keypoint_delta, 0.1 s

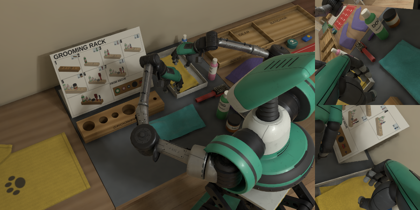R 142 1140 1189, -6 99 13, -92 -10 37, 32, tips 15 23 124, 21 70 125, 4 70 125, -13 71 122, -27 73 109. L 91 1145 1027, -5 100 7, -97 -3 -26, 28, tips 15 -26 124, 21 -68 125, 4 -68 125, -13 -69 122, -28 -70 110. Base. Camera 1272, 2 77 63, 100 -3 0

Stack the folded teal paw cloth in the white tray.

R505499474503501484502501503t500500500i500500500m500500500r500499500l500500500 L481499482503501499505501488t500500500m500500500r500500500l500500500
